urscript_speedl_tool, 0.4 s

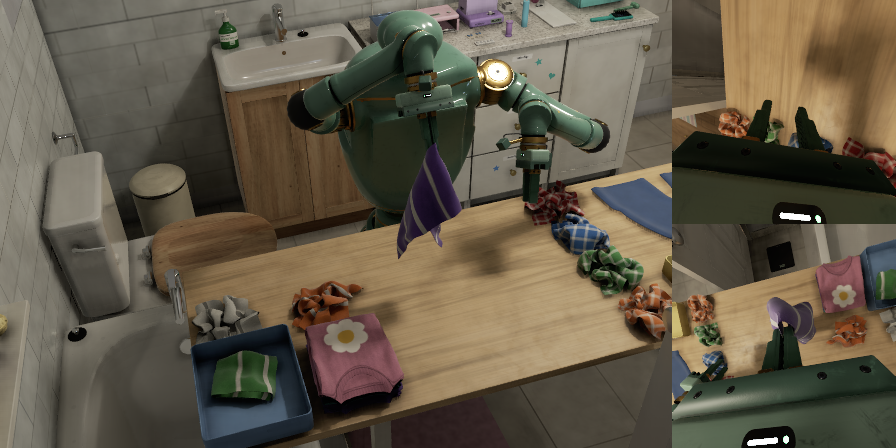R 149 796 1268, 13 88 -46, -97 0 -26, 3. L 413 1054 1410, -8 86 -51, -10 50 86, 34. Base. Camera 1243, -4 62 79, 100 7 0

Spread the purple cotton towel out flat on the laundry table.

speedl(in_tool([0.019, -0.009, -0.050, 0.00, 0.00, 0.00]), a=5) # right
rq_move(247) # right
speedl(in_tool([0.000, 0.001, -0.001, 0.00, 0.00, 0.00]), a=5) # left
rq_move(176) # left
set_base([0.000, 0.000, 0.002])
